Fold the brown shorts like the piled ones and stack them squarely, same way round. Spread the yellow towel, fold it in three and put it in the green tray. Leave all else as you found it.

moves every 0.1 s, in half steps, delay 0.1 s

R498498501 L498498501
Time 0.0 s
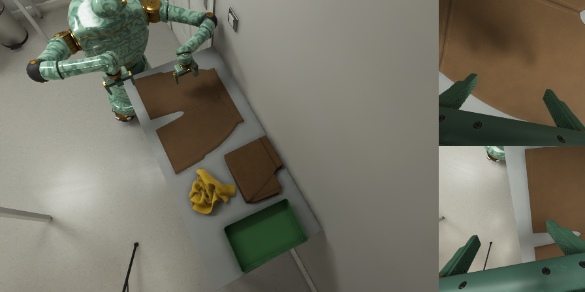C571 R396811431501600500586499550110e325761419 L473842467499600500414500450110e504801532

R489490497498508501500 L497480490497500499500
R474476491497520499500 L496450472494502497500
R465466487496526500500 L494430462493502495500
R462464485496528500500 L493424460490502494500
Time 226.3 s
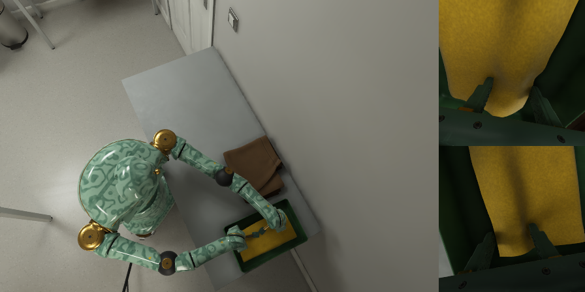C571 R547857252522597505541496409057e465801227 L592856271526597503460508591061e524808318

R498500504
L498498501501500502503
hold
L500498500500500500500
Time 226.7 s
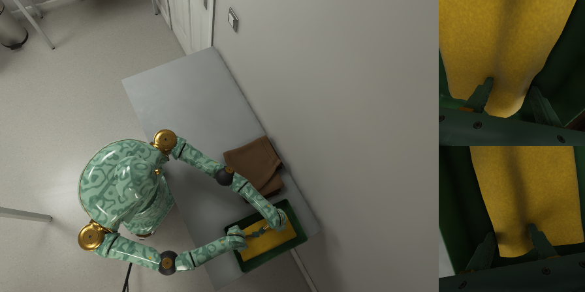C571 R546857252522597506541496409054e465801228 L592856271525597503460507591060e524808318

hold
R498502501500500500503 L498500501
hold
hold
R498502501503500501497
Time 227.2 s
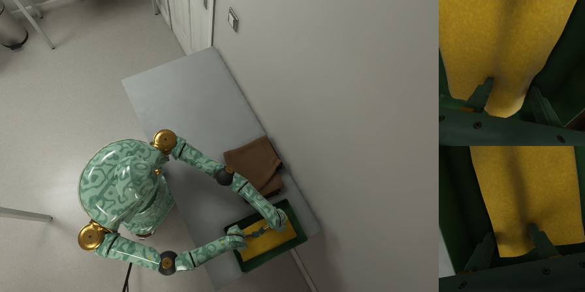C571 R546857252522597505541496409057e465801227 L592856271525597503460508591060e524808318

hold
R498500501 L500498500
R498492501500500500500 L500490500
R498484501 L498480501497500499500
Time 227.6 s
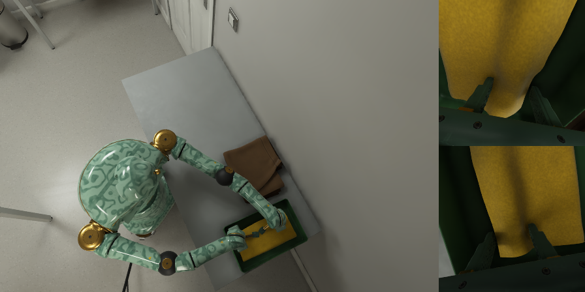C571 R546857252522597506541496409054e465801227 L592856271525597503460508591060e524808318

R498472501497500499500 L498470504496500500500
R499462503495502498503 L498464505494502501500
R501454502491502496500 L498456504488502500500
R501450502487502493500 L498450505486502499500
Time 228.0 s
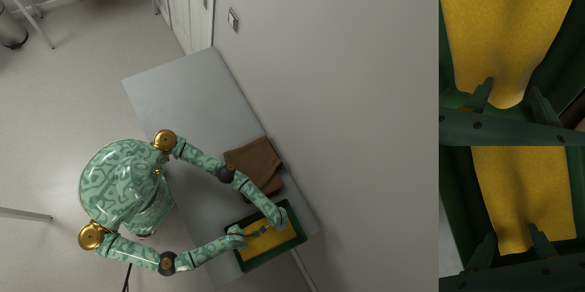C571 R546850252523597503540493409057e465796227 L592850271525597499461511591060e527808324

R503448505483504494500 L503450514479504500500
R503448510480506493500 L507450521475504500500
R504450516477506492500 L511452528474504499500
R503452517476506490500 L512454530474504499500
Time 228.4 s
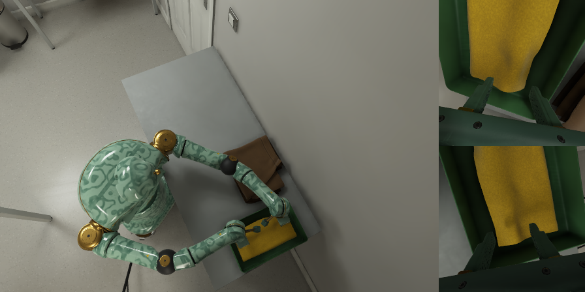C571 R547839254528595489536479409057e466788232 L593839275526595483463526589060e531809336

R499454519478506489500e505474529 L508456530473504501500
R497456523479504491500 L503458530475504500500
R495464524482504492500 L502464529478502501500
R494470522484504493500 L501472527482502501500
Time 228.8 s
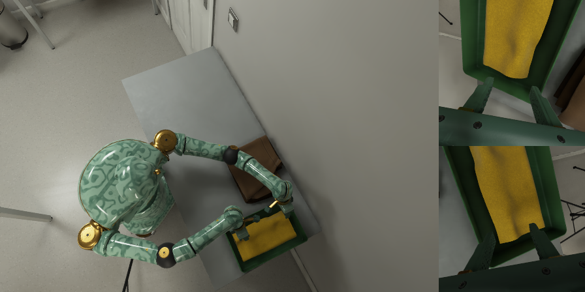C571 R547830258534590472531462413057e466782238 L595830281525590464466543584060e533811348

R494478517488502495500 L500478521487502501500
R494484515492500498500 L500484516489502501500
R498490508496500498500 L499492510
hold
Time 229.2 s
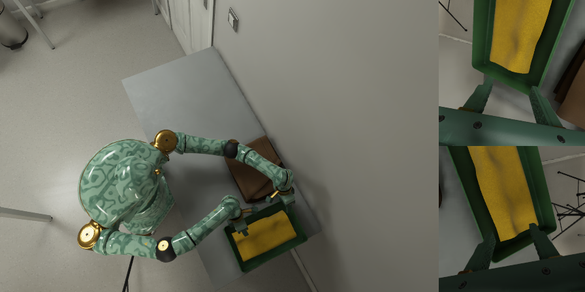C571 R546826262536586465528454416057e466779241 L595826286524586455467551580060e533812353

hold
R501502497503500501496 L500502496502500499497
R505506497504500500491 L501504490503498498491
R509510495506500499500 L501508486506498499500
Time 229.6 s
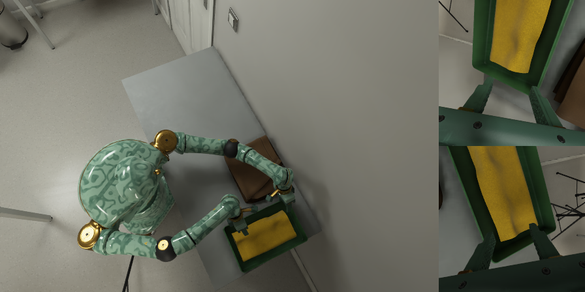C571 R547826262536587466528455415048e466780241 L595826285524586456467550580051e533812352

R510514494509498500493 L503512485508500498492
R514518492512496500500 L505518481510500497500
R518520492513496499492 L505520476511498496491
R518522492512496498500 L504522475513498495500
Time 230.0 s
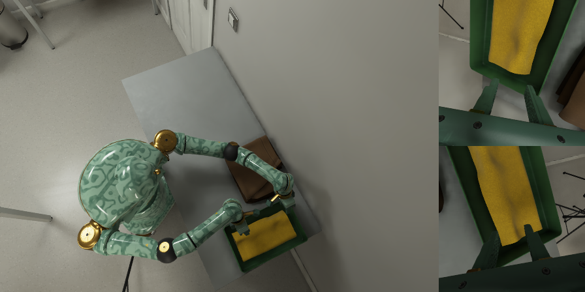C571 R550830260537589473530461413033e467784239 L597830281525589462467545583034e533811346

R517522490512496498492 L505520476513498495492
R516522491515496498500 L504522479511498496500
R517524490515498498493 L504524479511498496492
R517524490512498498500 L504524479511498496500
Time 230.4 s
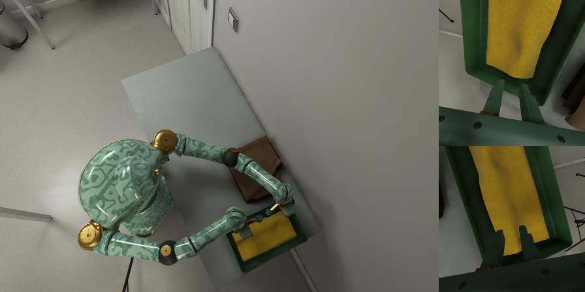C571 R554835258538591484532470410018e467789237 L598835276529591471467538586018e531810338

R516524491512496498494 L505522481511498496494
R516524488512496498500 L504522479510498494500
R518526487512496498496 L505524476510498494496
R517526490512496498500 L506526478509500495500
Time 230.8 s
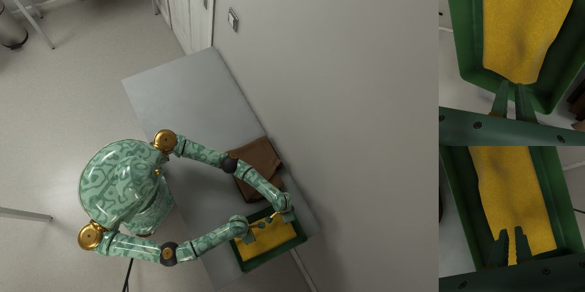C571 R558840255540591493533479408006e468795236 L599841271532592479467532589007e529808330

R516526491512496498494 L505526481508500493493
R512528493512496498500 L503526485508498493500
R509530495512496498500 L501528490508498493500
R503530498 L499530498
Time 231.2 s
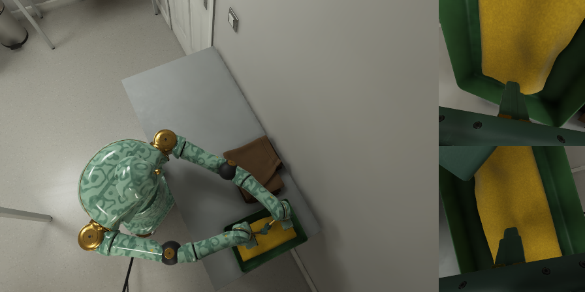C571 R561847254541591503536487408000e468800237 L600847267536592485467527590000e527808324

R498530505502498499500 L496532505
R496526509 L498526508
R495522507 L495522507
R497518506 L494516506
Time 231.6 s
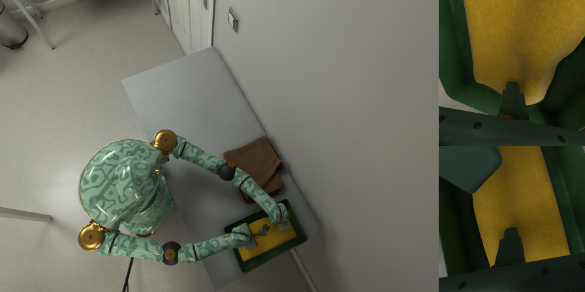C571 R562853254541591506537489408000e468803236 L600853268537592486467527591000e527812325

R497512506 L497512506
hold
R498502501
hold
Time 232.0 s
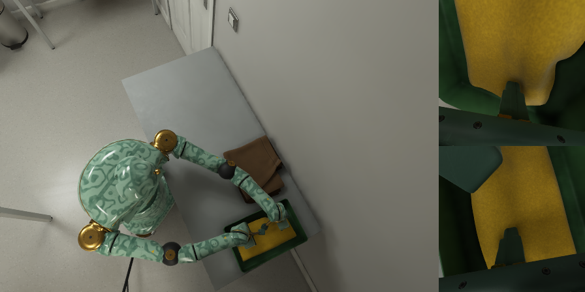C571 R561855255542591505537489408000e468804236 L600855269537592486467527591000e527814327

hold
R498494501 L498496501
R498486501 L498488501
R496478500 L497478502
R493472499 L497472502
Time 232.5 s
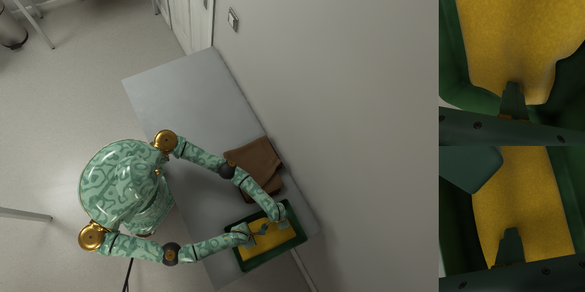C571 R561854255541591506537489408000e468803235 L599854269537592486467527591000e528813328

R489470497 L491470500501500502500
R484472493500500504500 L483470498501498506500
R473474490499500507500 L472474495502498508500
R464478486499500510500 L464478493501498511500
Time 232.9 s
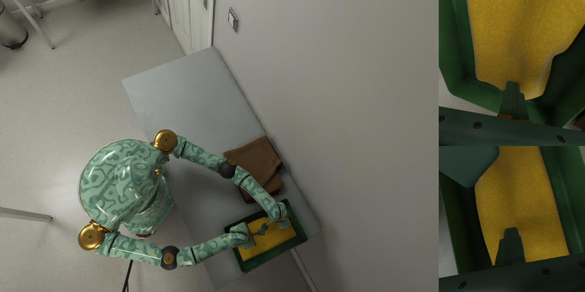C571 R558848254540592505537489408000e466799230 L597848269535593487466525591000e528811327

R462488482497500511500 L459488489502498512500
R464496481497498511500 L460496486504498511500
R468502484496498509500 L465502487503498510500
R472504486498500508500 L471504489502498508500
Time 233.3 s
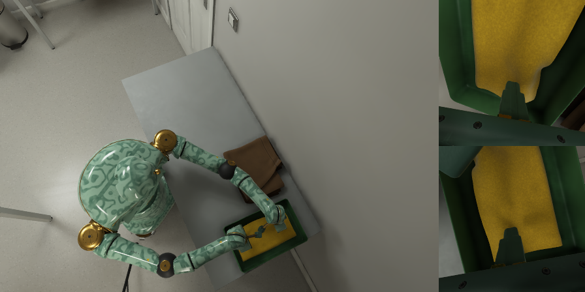C571 R551846250533594504539490408000e464796224 L589846266527596490463520591000e527811326

R478506489498500505500 L477506492502500508500
R484506493498500504500 L484506495501500506500e499496498
L490502499
R496498500
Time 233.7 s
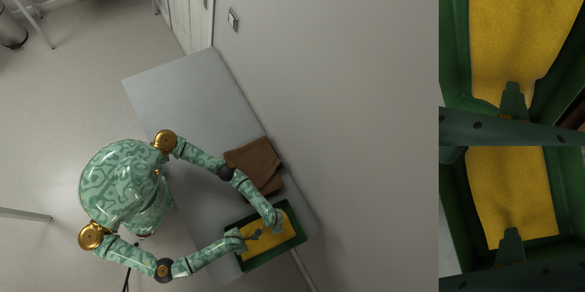C571 R547847248530595502539490408000e463796221 L584847265523597491462517591000e527811325

hold
hold
R500500500 L502498503
R501500502 L506498506
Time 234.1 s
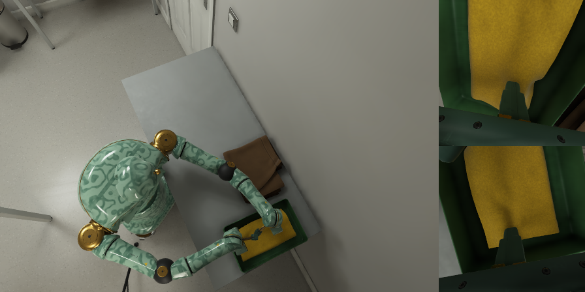C571 R546847248530596502539490408000e463796221 L584847265523597491462517591000e527811325

R501500502 L509500508
R499502503 L513502511
R499506503 L514506513
R499508503 L512508514
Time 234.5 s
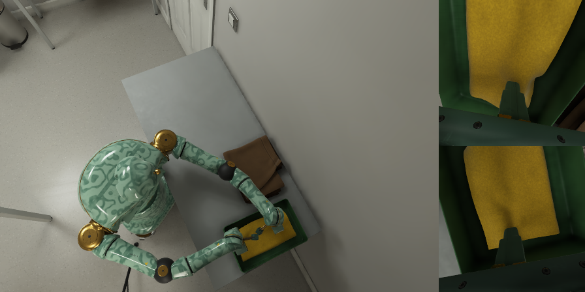C571 R547848248530596502539490408000e463797221 L587848267523597491462517591000e527811325

R499512503 L509512511
R498516504 L505514509
R498520504 L503518505
R498520504 L500522504
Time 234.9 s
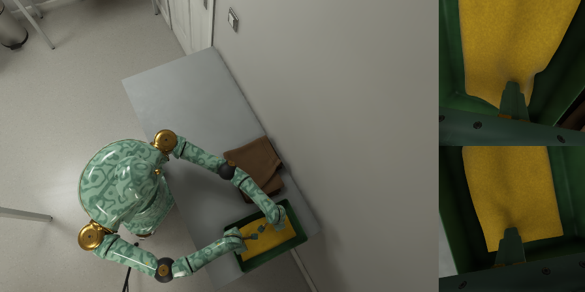C571 R547851249530596502539490408000e463799221 L589851269523597491461518591000e527812326

R498518504 L498520504
R498514504 L498516504
R498510504 L498510504
R498508504 L498508504
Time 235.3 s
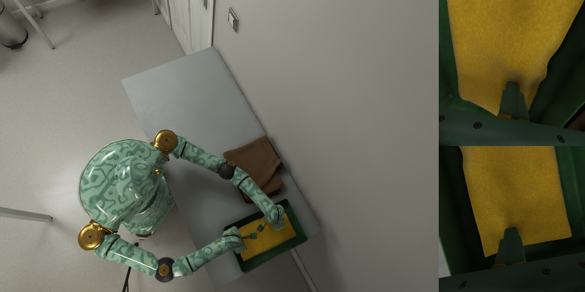C571 R546855250530595502539490408000e463801221 L589855269523597491462518591000e527815328

R499506503 L499506503
hold
hold
R498492501 L500494500
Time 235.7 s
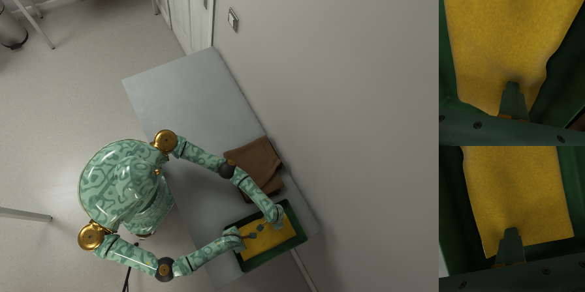C571 R546856250530595502539490408000e463801222 L589856270523597491462518591000e527815328

R498480501 L499482503
R499468503 L498468505
R498458505500500500520 L499456507500500500520
R495448507496502498500 L502446508496500500500
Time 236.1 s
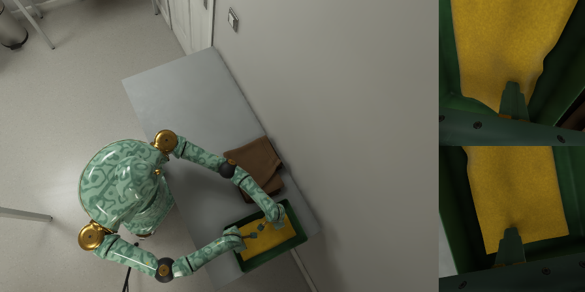C571 R546850250530595502539490408018e463797222 L589850271523597491461518591008e528813328

R493442508491504496531 L504442511489502501540
R494442510487504493500 L510442522485502502500
R493444513486504492527e498468504 L517444530482502501527
R492444514485506490500 L517446530482502501500
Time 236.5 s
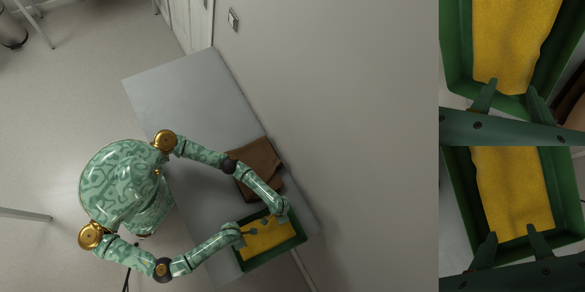C571 R545838253534594493536480409075e463789222 L591837275522596480463527589075e531809334

R490442515485506490517 L517446530482502501517
R488442516487506489500 L515446531483502503500
R488442516487504489512 L514448529483500503512
R489446513490504490500 L512454525483500503500
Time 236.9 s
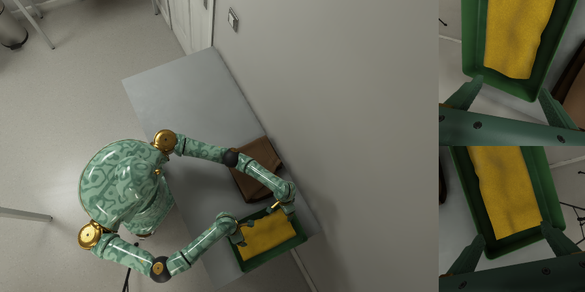C571 R543825256541589482530468410104e461780224 L595826281520593468463538585104e532806341

R488454511492504491506 L510462522488500502506
R492464509494504494500 L507472517492500502500
R492474507495502496500 L504478511494500501500
R496486505 L502488508496500500500
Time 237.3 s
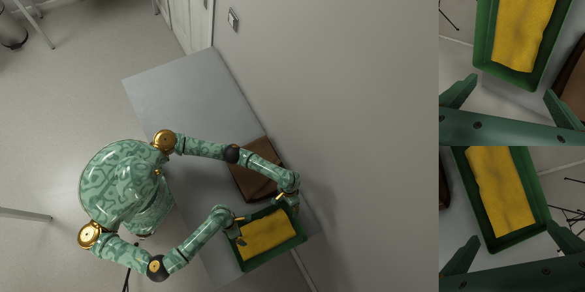C571 R541817258545586476525462411110e460775225 L597820285519590461463543582110e533803344

L499496503
hold
hold
R488494500498500501500 L490492503500498500500
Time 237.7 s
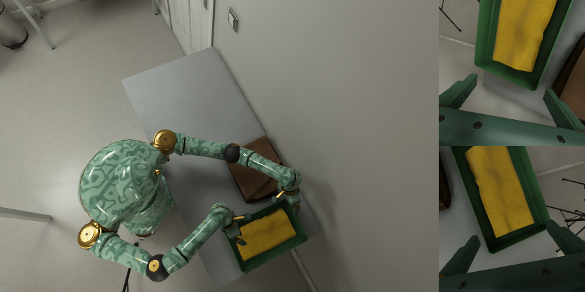C571 R541817258545586476525462411110e460774225 L597819285519590460463544582110e533803344

R476488498498498504500 L481486506
R464480497498496505500 L471478510499496503500
R452474497497494506500 L462472510500494504500
R442468496495492507500 L452466513500494504500
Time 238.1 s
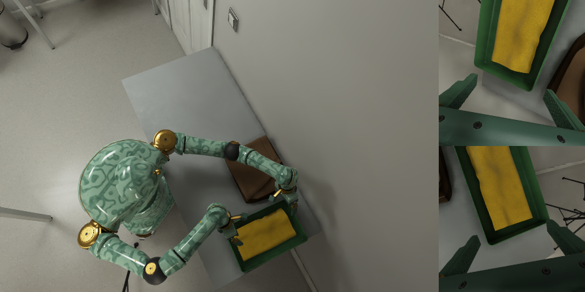C571 R534813257543587476529461413110e457770222 L591815287519590461459544580110e533805348

R434464494496492509500 L447460516500494504500e502488540
R430462494497492511500 L445458517498492505500
R430462494495492512500 L443456516498492505500
R430464494495492512500 L443458516501492506500
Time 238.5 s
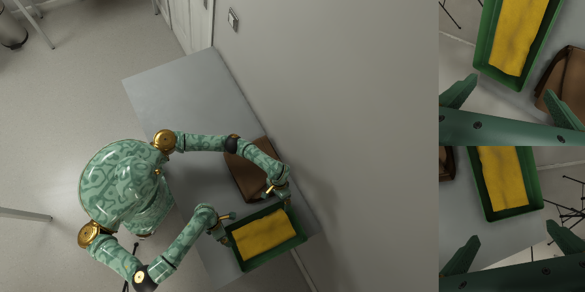C571 R519805256539589475537460416110e449762216 L580807290519590461454543578110e534802357

R433464495494492510500 L444458515501492506500
R440466495496494509500 L451462514498494505500
R447472496496494509500 L457468513498496505500
R460480498 L466476510500496504500
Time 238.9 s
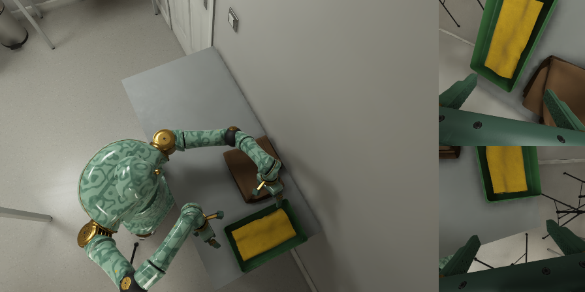C571 R506799255535590474545460420110e442756213 L569799294518591462448541575110e533796364

R471486498498498505500 L478482506
R486490499 L488490502501498502500
hold
hold
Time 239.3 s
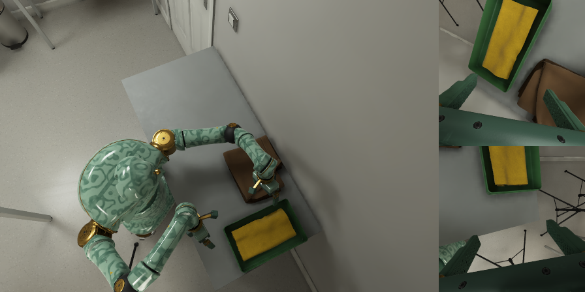C571 R502797254533591474546460421110e440754212 L566797294517591463446540574110e533794365

hold
hold
L498498501
hold
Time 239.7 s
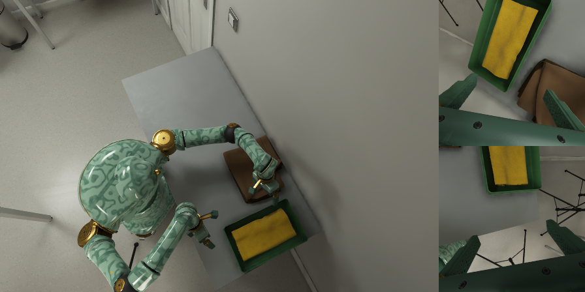C571 R502797254533591474546460421110e440754212 L566797294517591463446540574110e533794365

hold
hold
hold
hold
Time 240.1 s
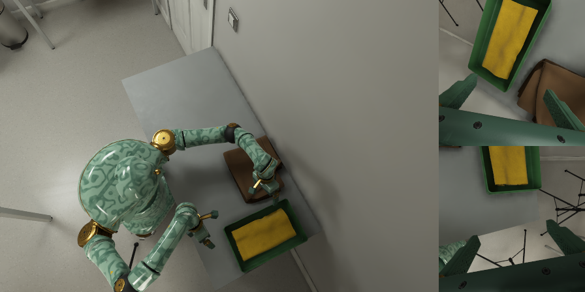C571 R502797254533591474546460421110e440754212 L566797294517591463446540574110e533794365

done
